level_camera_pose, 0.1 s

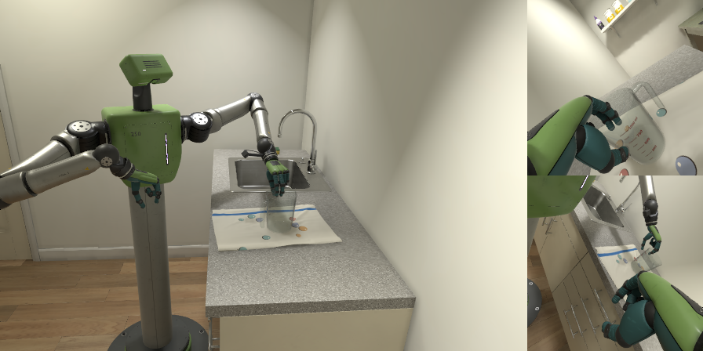R -365 537 1116, 13 99 -1, 75 -9 66, 20, tips 15 22 124, 15 71 125, 6 44 74, -10 40 66, -21 39 60. L 76 575 1322, 14 93 -33, -34 36 87, 34, tips 15 -22 124, 24 -71 125, 6 -71 126, -10 -40 61, -22 -40 55. Camera 701, 2 36 93, 100 -4 0
R409634529513599499575491566020t500500500i500500500m500500500r500500500l500500500 L519644581514593467466536587034t500500500i500500500m500500500r500500500l500500500

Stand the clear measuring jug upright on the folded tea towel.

Rl501500500 L519643581514593467466536587035i500499500m500499500r500500503l501501502
